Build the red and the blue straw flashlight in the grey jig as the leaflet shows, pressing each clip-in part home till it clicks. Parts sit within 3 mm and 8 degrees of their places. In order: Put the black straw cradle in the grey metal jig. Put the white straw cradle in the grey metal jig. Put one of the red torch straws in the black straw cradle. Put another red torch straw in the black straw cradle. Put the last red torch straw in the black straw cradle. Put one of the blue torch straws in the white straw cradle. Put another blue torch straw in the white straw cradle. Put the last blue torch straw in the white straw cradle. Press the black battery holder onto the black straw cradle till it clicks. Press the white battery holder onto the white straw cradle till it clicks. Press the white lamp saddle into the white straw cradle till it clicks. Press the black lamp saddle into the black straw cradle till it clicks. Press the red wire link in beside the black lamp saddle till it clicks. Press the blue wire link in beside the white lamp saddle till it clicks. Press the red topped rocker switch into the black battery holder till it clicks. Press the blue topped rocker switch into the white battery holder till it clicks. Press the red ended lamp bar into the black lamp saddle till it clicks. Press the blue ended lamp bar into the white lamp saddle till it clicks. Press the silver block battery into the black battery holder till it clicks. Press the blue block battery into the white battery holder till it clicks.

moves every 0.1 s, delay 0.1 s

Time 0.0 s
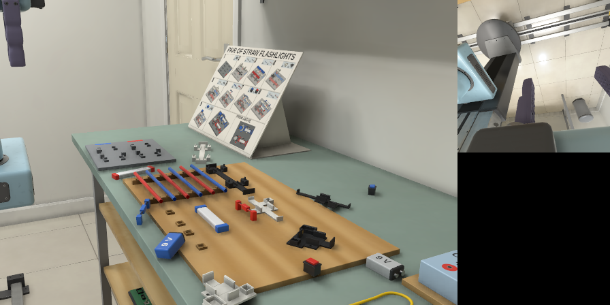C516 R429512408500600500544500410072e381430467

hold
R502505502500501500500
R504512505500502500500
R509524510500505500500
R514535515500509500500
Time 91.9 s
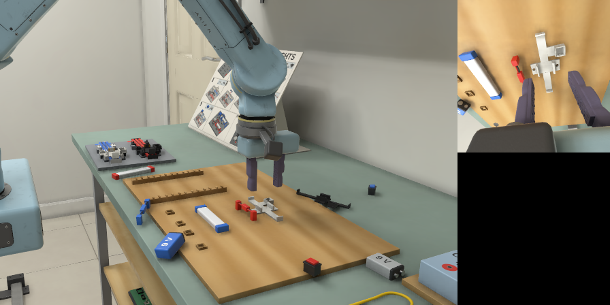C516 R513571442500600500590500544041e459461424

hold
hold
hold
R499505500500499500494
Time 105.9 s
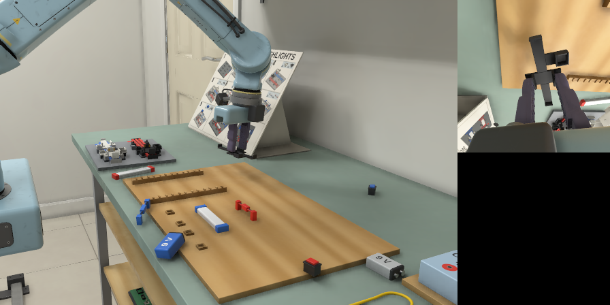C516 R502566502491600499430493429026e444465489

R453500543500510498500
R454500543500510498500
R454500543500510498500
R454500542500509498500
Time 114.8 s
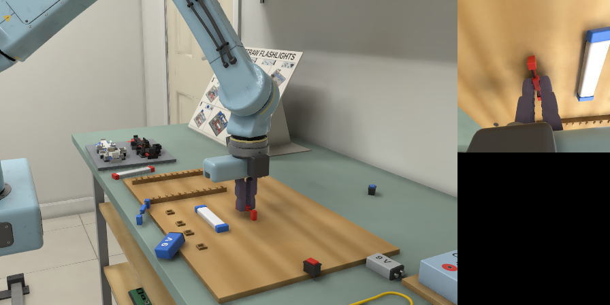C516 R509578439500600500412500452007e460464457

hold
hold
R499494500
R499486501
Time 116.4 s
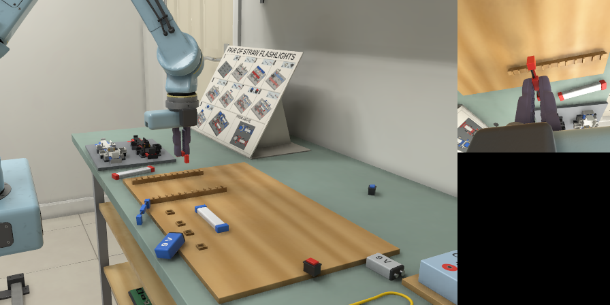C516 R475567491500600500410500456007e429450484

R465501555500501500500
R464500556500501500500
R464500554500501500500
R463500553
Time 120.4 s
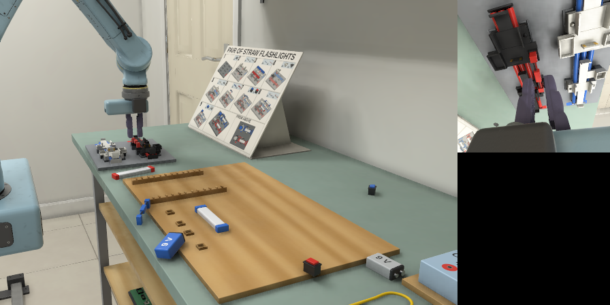C516 R442569540499600500409500459013e397458509

R510492458501504501500
R512495447502506501500
R512498441503507501500
R511500441503508501509
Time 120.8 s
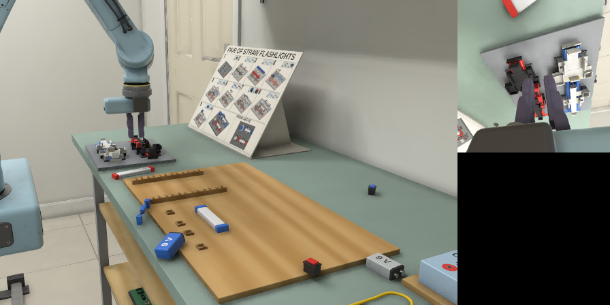C516 R447566518498600504406500467013e405448496

R512501439502509501500
R513501438502510501500
R514501436503510501500
R514500437503510501500e527492464
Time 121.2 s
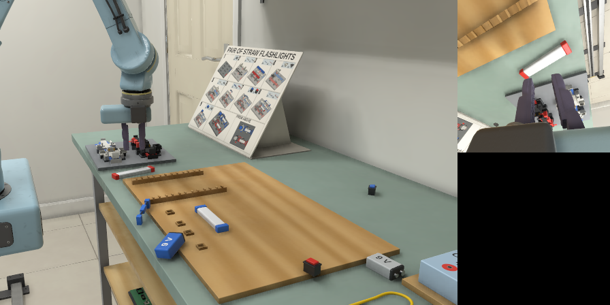C516 R452566494498600507402500479022e414444485

R514499437503510500500e523493464
R513498438503510500500
R513499438503509500500
R514501439503508500500
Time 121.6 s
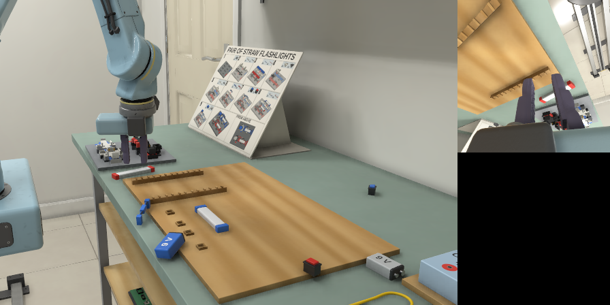C516 R458566467499599513400500493022e425441468

R513504444502507500500
R512506449502506500500
R509509461501505500500
R507511470501504500500
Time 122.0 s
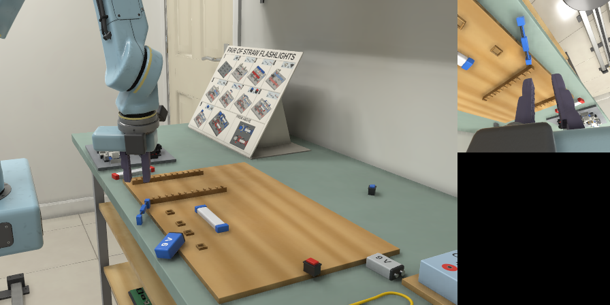C516 R463568444501599517400500503022e435441453

R504512482
R502511492
R500507499
hold
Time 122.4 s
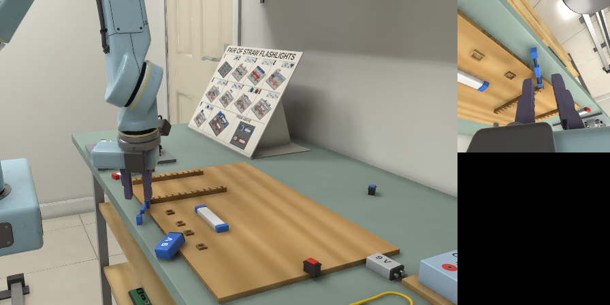C516 R465573437501599517400500505022e442445446

R500500500
hold
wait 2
R501503501500502500494
R501506502500504500500
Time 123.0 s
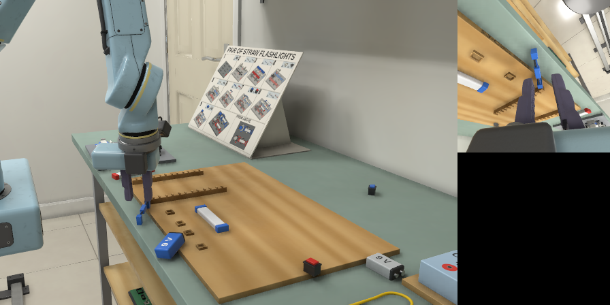C516 R465573437501599517400500506022e443446446

R501508502501503500500
R500508501501502500500
R501507501
R500507502
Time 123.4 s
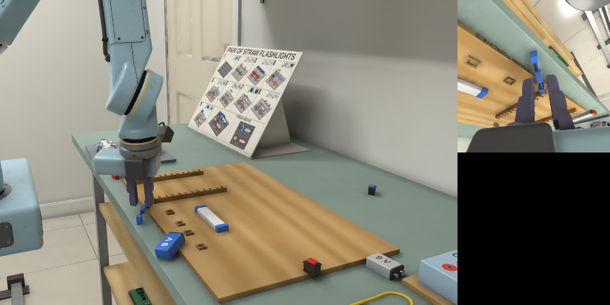C516 R465576438502598518400500510016e446448445

R500506501
R499504501
R499503501
hold
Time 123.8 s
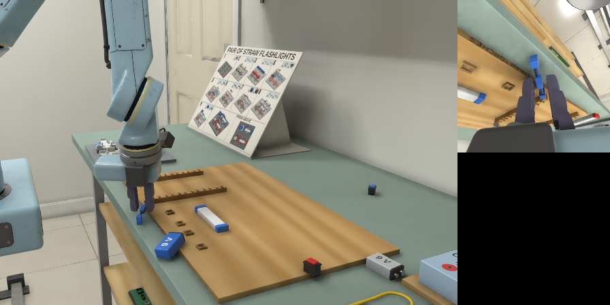C516 R465579439502598518401500510016e448450444

hold
R499500500
R499500500500500500484
R500500500
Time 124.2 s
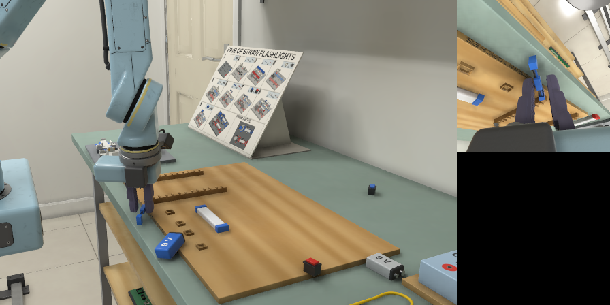C516 R465579439502598518401500510016e448450444

hold
hold
hold
hold
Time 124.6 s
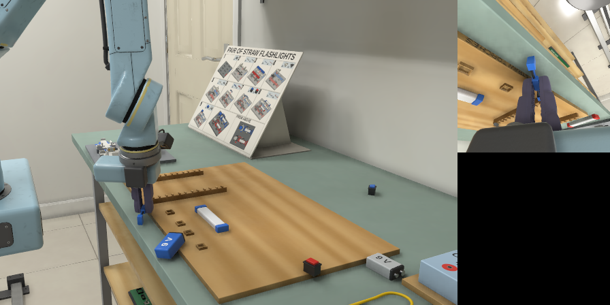C516 R465579439502598518401500510007e449450444

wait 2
R500497500
R500494500
R500491500
R500488502
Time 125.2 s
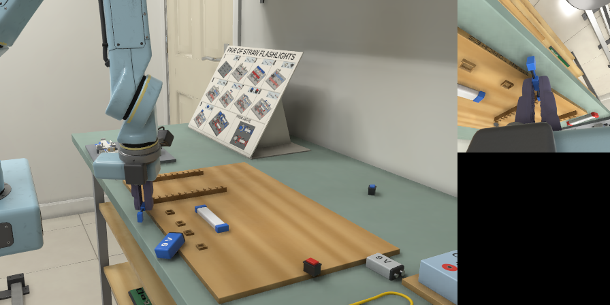C516 R465577439502598518401500510007e447449444

R497483508499499500500
R492480516499498500500
R485482531498496501500
R480486545498493501500
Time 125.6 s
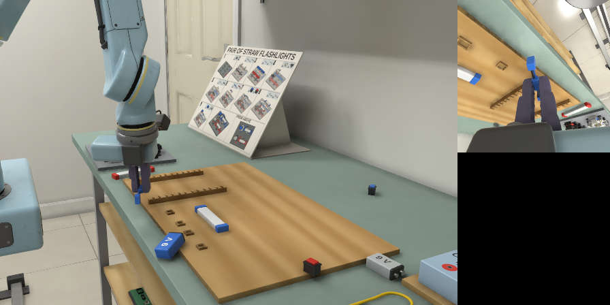C516 R461569446501599516400500507007e436442452

R478491554497491500500
R478495555497491500500
R477498555497491500500
R475499556497490500500e476498527
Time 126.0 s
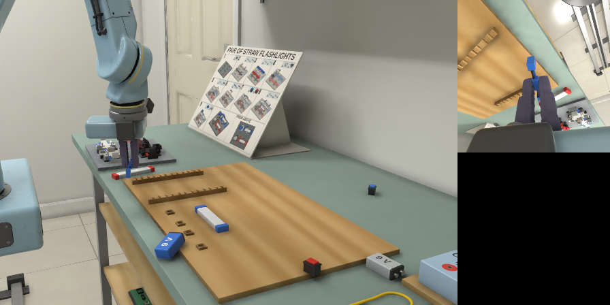C516 R452566470499599512400500494007e423439466

R471499555497489499500e477498521
R469499554497489499500e476499522
R469499557497489500500e475502525
R472499558497489500500e475505527
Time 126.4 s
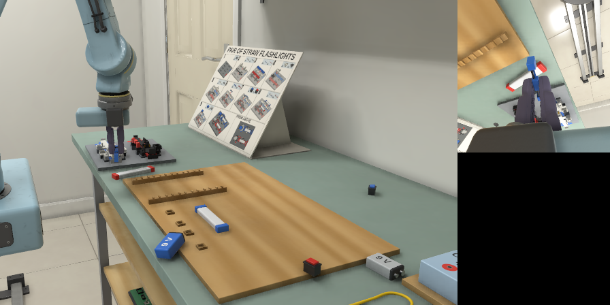C516 R440566491499600507402500479007e415439474

R473500557497490499500e472507530
R473501555498491499500
R476502551498492499500
R481503545498494499500
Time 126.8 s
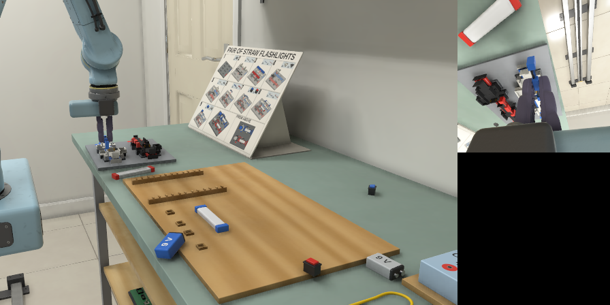C516 R428566515499600502406500465007e403442487

R484505539499495499500
R487506530500497500500
R491508520500498500500
R495510509
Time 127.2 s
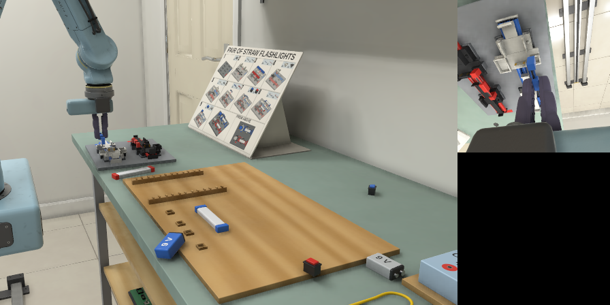C516 R421569531500600500409500459007e394448498

R498507503
hold
hold
R500502500
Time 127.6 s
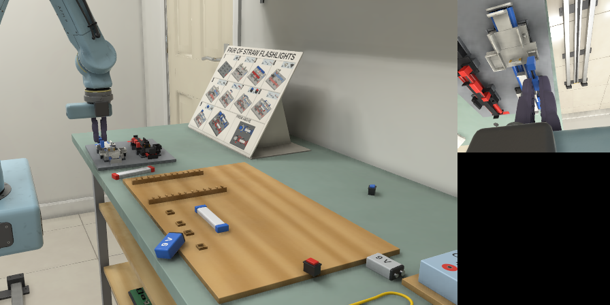C516 R421571532500600500409500459007e394449500

R500505500
R500505500
R499504500
R499504500
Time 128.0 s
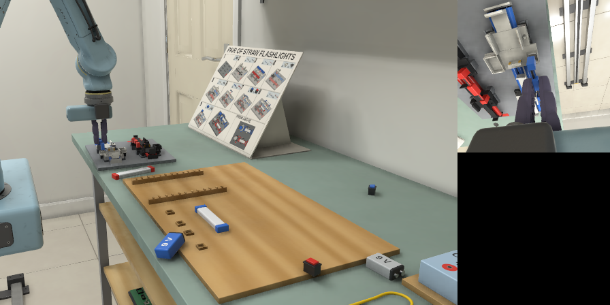C516 R421573532500600500409500458007e395450501

R500505500
R500505499
R500504500
R500504500
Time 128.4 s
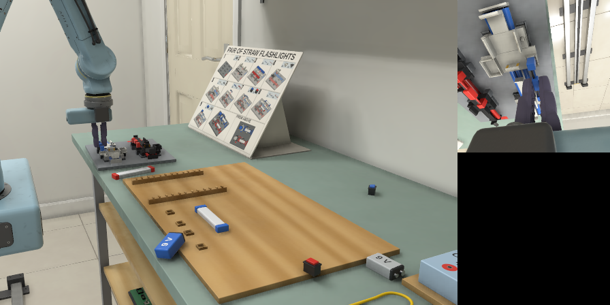C516 R420574531500600501409500459007e396451502

R500505500
R500506500
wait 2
R500503500
R501501500500500499515
R501501500500500500506
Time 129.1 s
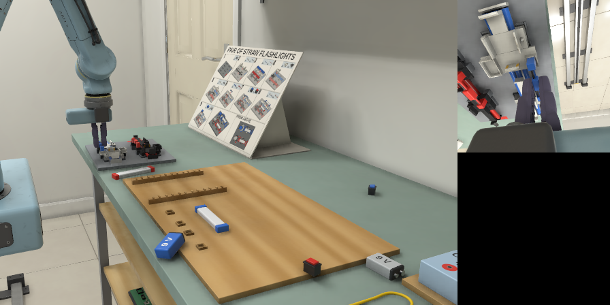C516 R420574531500600501409500458007e395451502

hold
hold
hold
R500498501
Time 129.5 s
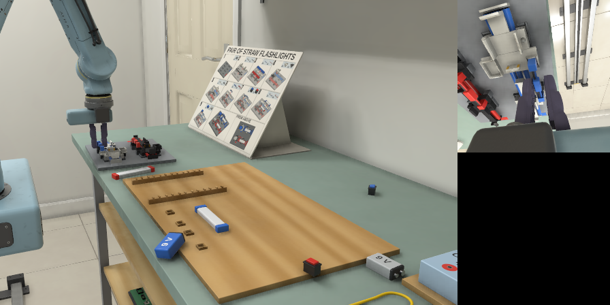C516 R421574531500600501409500458013e396451502

R501496501
R501490500
R503485498
R508485490500498500500
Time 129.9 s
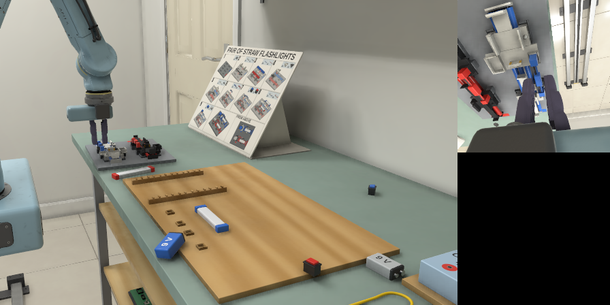C516 R421571532500600501409500458013e395450501

R515489480500494499500
R525493466500490500500
R532496456500487500500
R536498450500484500500
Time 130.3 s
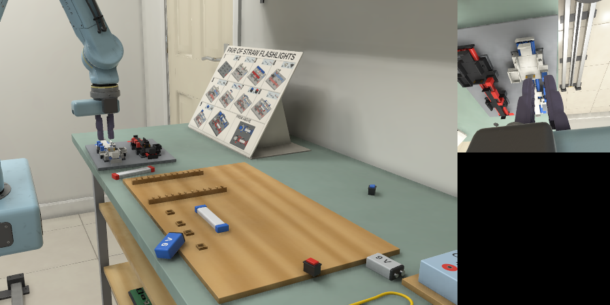C516 R429567521500600501414500449013e399445494

R536500449499481500500
R537500450499480500500
R537500451500479500500
R535499451500478500500
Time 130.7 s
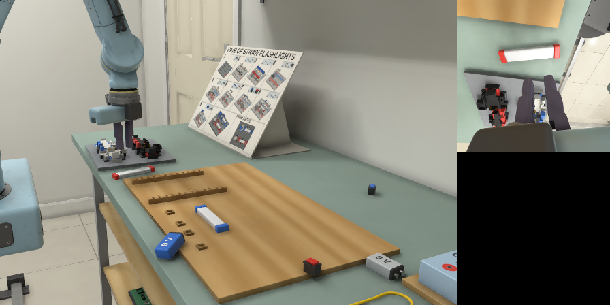C516 R447567496500600501435500424013e419441477

R535499452500478500523
R536500452499476500500
R536501452499475500500
R537501452500474500500
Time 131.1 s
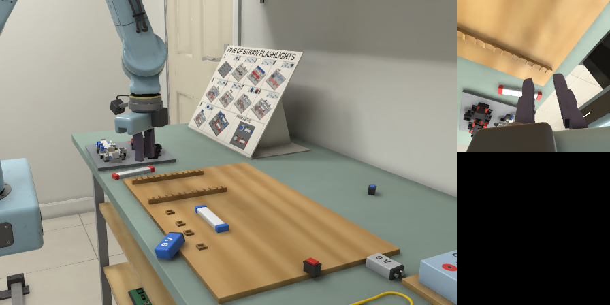C516 R463567475499600500466500406035e431441462

R539500450500474500500
R540500448500473499500
R539501449500473499500
R538501449500473500500
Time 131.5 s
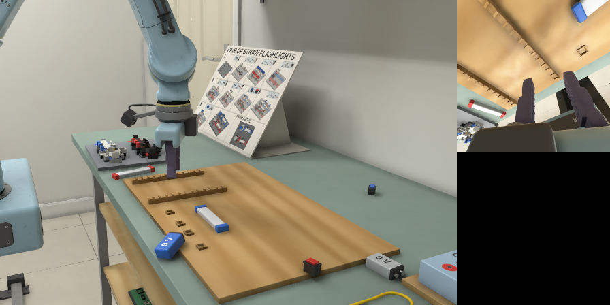C516 R480567454500600500506500400036e441444444

R537501449500473500500e518512455
R537501450500474499500e515513456
R538499449499474499500e513515457
R538499448499475500500e512517460
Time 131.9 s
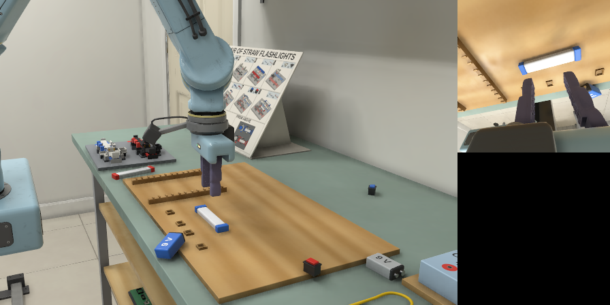C516 R496567432500600500544500410036e448450425

R539499447500477500500
R539499447500479500500
R539499448500480499500
R536501452500483499500
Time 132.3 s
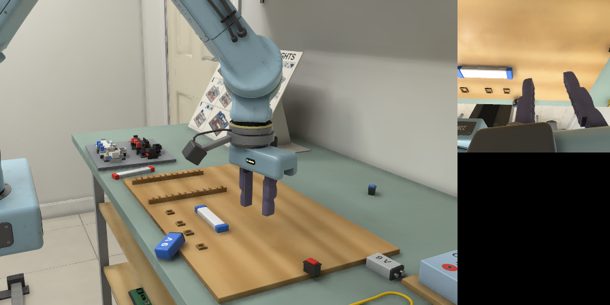C516 R513566409500600500571500429036e454459408

R533503457500486500500
R527505466500489500500
R521508474500492499500
R514510482500495499500
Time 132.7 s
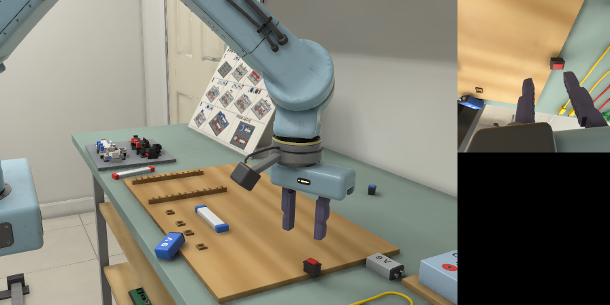C516 R525568393500600500582500442036e459470399

R507511491500497500500
R502509498
R500504500
hold
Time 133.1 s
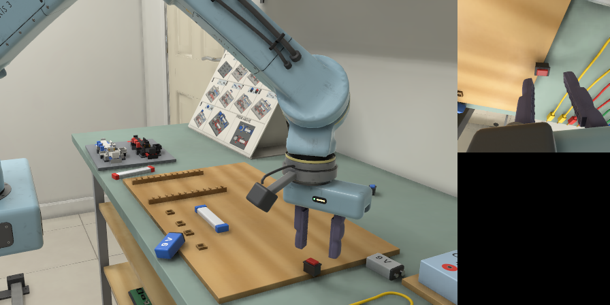C516 R527572391499600500583501445036e461474397

hold
R500500500500501500494
R501502501499508499500
R501504502499515499500
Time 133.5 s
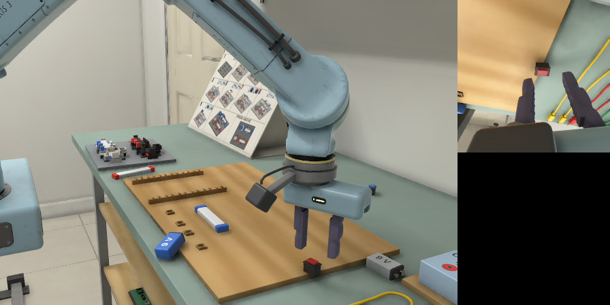C516 R527572391500600500580500441030e461474398

R501505503500517500500
R501505502500516500500
R501505501500511500500
R500505501500505500500
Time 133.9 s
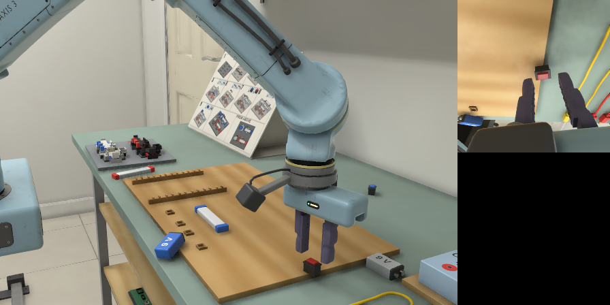C516 R527574392500600499566499425030e462474400

R500506500
R500507500
R501506500
R501505499
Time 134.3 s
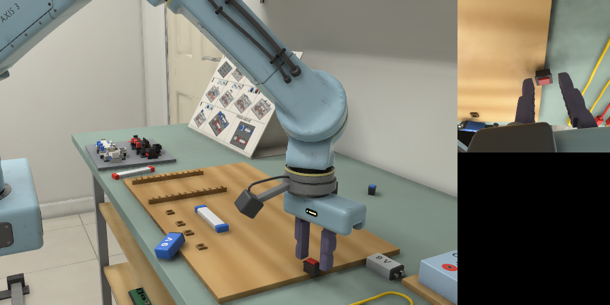C516 R527577392500600499565500424030e463476400

R501503498
R501502498
hold
hold
